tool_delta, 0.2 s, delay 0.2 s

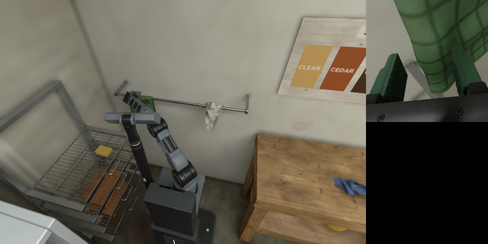R -390 878 1212, 6 56 82, -16 82 -55, 57. Camera 2147, -4 69 72, 100 5 0

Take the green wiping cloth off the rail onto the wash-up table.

R499499530501500500500
